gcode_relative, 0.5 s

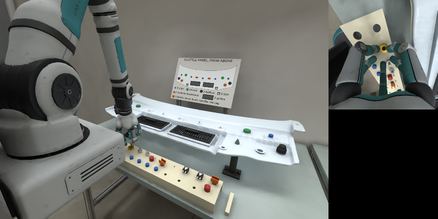R 416 139 94, 13 5 -99, 30 -96 -1, 36, tips 0 -26 147, 25 -8 146, 15 21 146, -16 21 147, -25 -8 147. Base. Camera -66 -357 485, 80 50 -33, 53 -85 1

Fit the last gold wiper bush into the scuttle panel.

G91 G1 X6.9 Y1.4 Z-34.0 A-0.5 B1.2 C0.0 S36.7
